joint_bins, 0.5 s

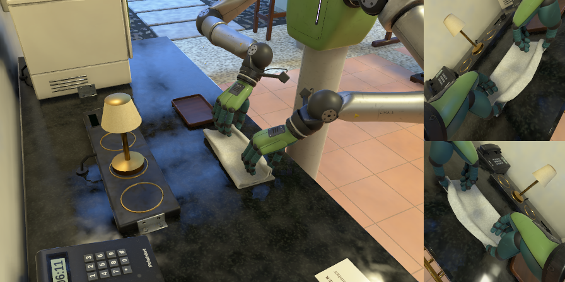R joints 60 1 -90 96 21 -81 76, 451 175 23, 6 2 -100, 93 36 6, 31, tips 15 23 124, 21 69 125, 4 70 125, -12 69 121, -27 71 109. L joints -5 63 -6 113 65 -50 -5, 462 353 26, 6 -4 -100, -89 46 -7, 31, tips 15 -24 124, 21 -70 125, 4 -70 125, -12 -70 122, -27 -72 109. Camera 869 924 600, -34 -73 -59, -91 42 1

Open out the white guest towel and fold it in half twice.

143 132 141 146 145 110 123 83 128 128 128 128 128 128 128 128 128 128 128 128 128 128 128 133 143 140 136 147 117 129 80 128 128 128 128 128 128 128 128 128 128 128 128 128 128 128
